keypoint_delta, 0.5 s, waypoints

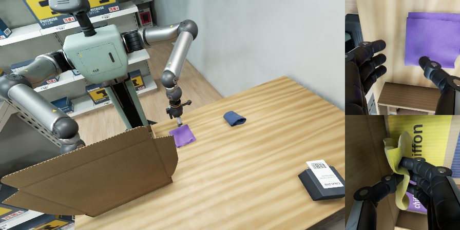R -393 675 223, 9 97 -23, -34 25 91, 1, tips 0 -7 143, 23 5 145, 0 12 147, -23 6 145. L -60 712 588, -4 99 10, 34 11 -93, 51, tips 0 35 145, 23 -33 147, 0 -33 147, -23 -33 147. Base. Camera 805, -9 74 66, 99 12 0

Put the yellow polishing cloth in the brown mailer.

R475556570504494485508495476t500506497i500499500m500493498r500498499 L500500500501500496498499505t500500500r500500500 B500500500
